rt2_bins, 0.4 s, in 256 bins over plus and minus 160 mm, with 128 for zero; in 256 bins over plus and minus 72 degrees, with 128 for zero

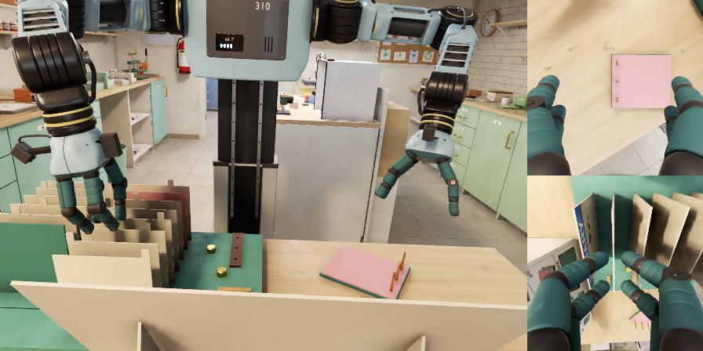R 583 -183 196, -4 17 -98, -100 0 5, 12, tips 19 -14 131, 19 14 131, -19 14 131, -19 -14 131. L 426 348 180, 36 -23 -91, -54 -84 0, 112, tips 18 66 131, 19 -66 131, -19 -66 131, -19 66 131. Base. Camera 1062 40 441, -94 2 -33, 0 100 4

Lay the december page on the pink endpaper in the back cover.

0 127 129 124 128 128 128 227 128 128 128 128 128 128 128 128 128 128 128 128 128 128 128 128 128 128 0 128 128 128 128 128 128 128 128 128 128 128 128 128 128 128
